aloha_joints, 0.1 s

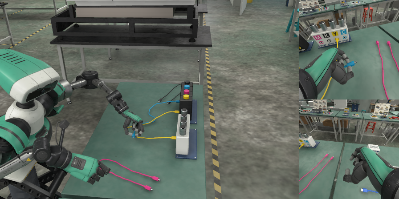R joints 70 96 -30 121 102 -62 53, 491 -294 1045, 11 53 -84, 98 -21 0, 19, tips 17 23 106, 17 71 107, 6 44 74, -10 41 66, -22 39 60. L joints 91 67 -74 124 64 -58 78, 536 127 890, 2 -48 -88, -99 -10 3, 2, tips 18 -34 106, 19 -57 108, 6 -45 62, -10 -43 55, -22 -42 51. Torso joints 147. Base. Camera 795 -1056 1754, -13 87 -48, 99 13 -3
[1.589, 1.170, -1.294, 2.170, 1.116, -1.007, 1.360, 0.02, 0.018, -0.034, 0.106, 0.019, -0.057, 0.108, 0.006, -0.045, 0.062, -0.010, -0.043, 0.055, -0.022, -0.042, 0.051, 1.228, 1.676, -0.528, 2.107, 1.777, -1.085, 0.930, 0.20, 0.017, 0.023, 0.106, 0.017, 0.071, 0.107, 0.006, 0.044, 0.074, -0.010, 0.041, 0.066, -0.022, 0.039, 0.060, 0.147, 0.000, 0.000, 0.000]

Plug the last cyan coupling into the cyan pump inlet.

[1.589, 1.102, -1.299, 2.170, 0.966, -1.132, 1.591, 0.00, 0.019, -0.042, 0.102, 0.020, -0.048, 0.104, 0.006, -0.045, 0.063, -0.010, -0.042, 0.056, -0.021, -0.041, 0.051, 1.228, 1.676, -0.529, 2.106, 1.778, -1.085, 0.929, 0.20, 0.018, 0.024, 0.106, 0.017, 0.071, 0.107, 0.006, 0.044, 0.074, -0.010, 0.041, 0.066, -0.021, 0.039, 0.060, 0.147, 0.000, 0.000, 0.000]
